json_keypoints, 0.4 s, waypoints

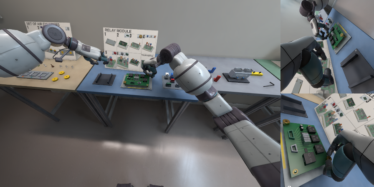R 793 -37 34, 4 3 -100, 75 66 5, 4, tips 22 40 132, 27 74 135, 9 54 85. L 780 286 135, 49 -6 -87, 2 100 -6, 17, tips 25 -32 133, 25 -85 135, 9 -54 92. Base. Camera 227 4 493, 64 2 -77, 4 -100 0
{"right": {"points": [787.9, -40.7, 153.5, 783.9, -44.7, 33.0, 801.8, -28.9, 34.3], "thumb": [22.0, 39.8, 132.5], "index": [26.9, 74.2, 135.3], "middle": [8.9, 54.0, 85.2]}, "left": {"points": [720.7, 293.3, 239.1, 779.8, 304.1, 133.7, 779.2, 267.1, 136.0], "thumb": [24.6, -31.8, 133.0], "index": [25.4, -84.7, 134.8], "middle": [8.6, -53.9, 92.5]}, "base": [0.0, 0.0, 0.000]}

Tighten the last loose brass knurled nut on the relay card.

{"right": {"points": [786.4, -44.4, 152.7, 783.7, -45.9, 32.3, 801.8, -37.6, 33.4], "thumb": [26.8, 54.9, 126.5], "index": [30.3, 58.2, 127.3], "middle": [8.9, 54.1, 79.9]}, "left": {"points": [721.1, 292.8, 238.9, 780.3, 303.7, 133.4, 779.6, 266.6, 135.8], "thumb": [24.8, -31.7, 132.9], "index": [25.4, -84.6, 134.8], "middle": [8.6, -53.9, 92.6]}, "base": [0.1, -0.1, -0.001]}
